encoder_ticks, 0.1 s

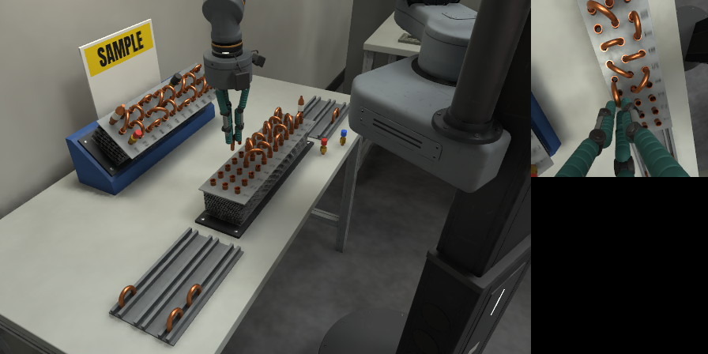R joints 28 -82 50 101 -9 34 -95, 426 236 169, 0 0 -100, -64 -77 0, 12. Torso joints 877. Base. Camera -292 692 678, 64 -49 -60, -61 -79 0
2372,1114,2619,3196,1951,2431,963,12,877,0,0,2048

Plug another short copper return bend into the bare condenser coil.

2373,1116,2636,3197,1956,2411,920,0,877,0,0,2048
